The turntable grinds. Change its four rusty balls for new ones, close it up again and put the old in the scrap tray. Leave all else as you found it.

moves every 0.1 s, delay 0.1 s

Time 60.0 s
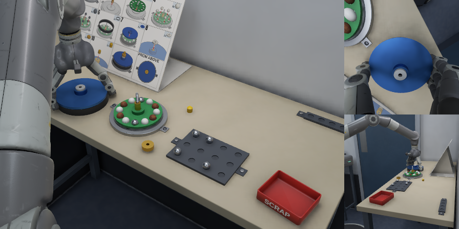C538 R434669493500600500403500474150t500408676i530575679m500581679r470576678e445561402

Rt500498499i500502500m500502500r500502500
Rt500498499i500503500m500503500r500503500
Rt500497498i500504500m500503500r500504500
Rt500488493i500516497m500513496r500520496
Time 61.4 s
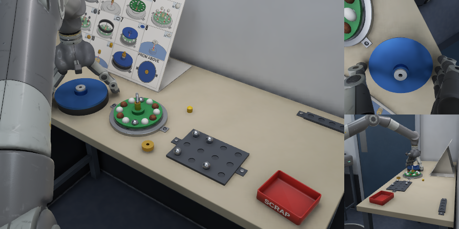C538 R434669493500600500403500474153t500398670i530599673m500599673r470599673e445561402

R500477499
R499473499
R500474500
R500479500
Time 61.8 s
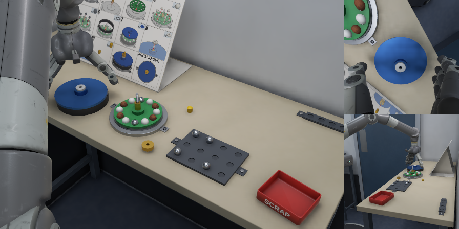C538 R434660493500600501403500474153t500398670i530599673m500599673r470599673e444557400

R500488500
hold
hold
hold
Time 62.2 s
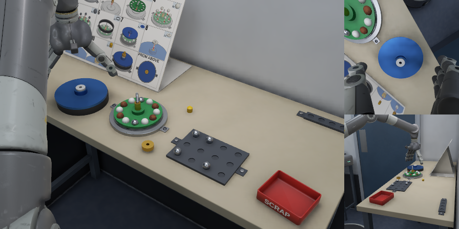C538 R434654492500600500403500474153t500398670i530599673m500599673r470599673e444555399

Rt500501501i500505498m500499500r500504498
Rt500504503i500512494m500496502r500512494
Rt500507505i500519488m500493504r500516490
Rt500508505m500493505r500519487
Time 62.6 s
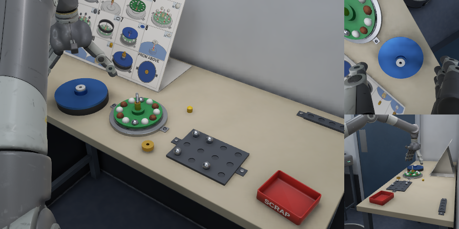C538 R434654492500600500403500474153t500400672i530607669m500597674r470607670e444555399

Ri500514489r500515489
Rm500497502
hold
Ri500502499
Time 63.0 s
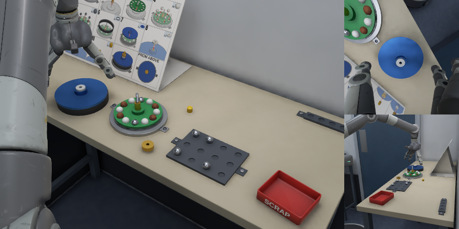C538 R434654492500600500403500474153t500407676i530623658m500591678r470624657e444555399

R502499500t500505500m500495500
R510499498500501501500t500512500m500487500
R518500495499502501500
R525500492499502502500t500510499m500490499
